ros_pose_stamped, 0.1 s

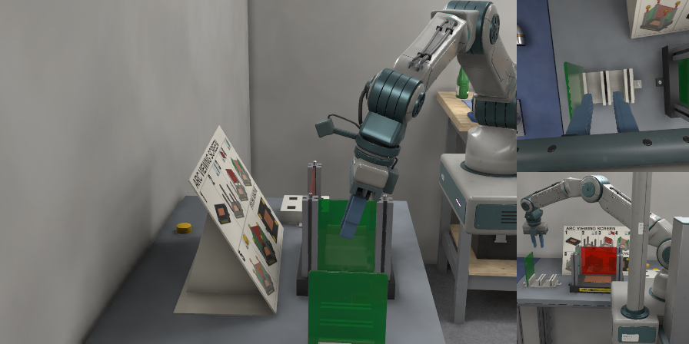R 443 586 217, 29 -1 -96, -4 -100 0, 25. Base. Camera 495 1586 619, 9 -95 -30, -100 -9 -2
pose: {position: {x: 0.4428, y: 0.5865, z: 0.2172}, orientation: {x: 0.989, y: -0.019, z: 0.147, w: 0.005}}
gripper: {position: 0.0255}
base: {forward: 0.0000, left: 0.0000, turn_left: 0.000}

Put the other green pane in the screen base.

pose: {position: {x: 0.4446, y: 0.6163, z: 0.2111}, orientation: {x: 0.985, y: -0.019, z: 0.172, w: 0.003}}
base: {forward: 0.0001, left: 0.0000, turn_left: 0.000}
